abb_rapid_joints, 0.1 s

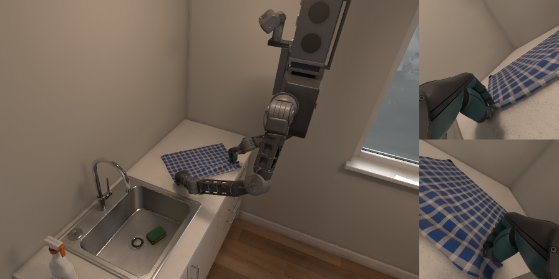R joints -13 7 -50 101 -43 -85 85, 298 -40 943, -1 -2 -100, 84 -54 0, 0, tips 14 37 125, 20 51 126, 4 49 125, -13 47 121. L joints -4 30 -13 76 105 -29 -89, 502 273 933, 36 -26 -90, -72 54 -44, 0, tips 17 -45 122, 21 -58 125, 5 -53 124, -13 -52 121. Torso joints 714. Base. Camera -75 1363 2060, 30 -78 -55, -91 -40 6
T_ROB_R: MoveAbsJ [-13.2,7.1,-50.2,101.1,-42.6,-84.6,85.4], vmax, fine, tool0;
T_ROB_R: g_MoveTo 0.0;
T_ROB_R: Set_thumb [14.2,37.2,124.6];
T_ROB_R: Set_index [19.6,50.8,125.7];
T_ROB_R: Set_middle [4.1,48.8,125.4];
T_ROB_R: Set_ring [-12.8,47.2,121.4];
T_ROB_L: MoveAbsJ [-3.8,29.8,-13.5,76.3,105.1,-29.0,-89.0], vmax, fine, tool0;
T_ROB_L: g_MoveTo 0.0;
T_ROB_L: Set_thumb [17.3,-44.5,121.6];
T_ROB_L: Set_index [21.0,-57.6,125.5];
T_ROB_L: Set_middle [4.7,-53.3,123.6];
T_ROB_L: Set_ring [-12.6,-51.6,121.3];
Set_torso [713.9];
Set_base [0.0,0.0,0.0];

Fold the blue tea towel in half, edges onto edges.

T_ROB_R: MoveAbsJ [-13.7,6.8,-50.7,100.9,-43.3,-84.7,85.9], vmax, fine, tool0;
T_ROB_R: Set_thumb [18.0,61.3,115.0];
T_ROB_R: Set_index [19.6,35.5,119.1];
T_ROB_R: Set_middle [4.7,42.5,121.8];
T_ROB_R: Set_ring [-12.7,47.4,121.1];
T_ROB_L: MoveAbsJ [-3.8,29.7,-13.5,76.3,105.1,-29.0,-89.0], vmax, fine, tool0;
T_ROB_L: Set_thumb [17.2,-57.0,116.1];
T_ROB_L: Set_index [19.9,-45.0,120.6];
T_ROB_L: Set_middle [3.9,-51.5,123.0];
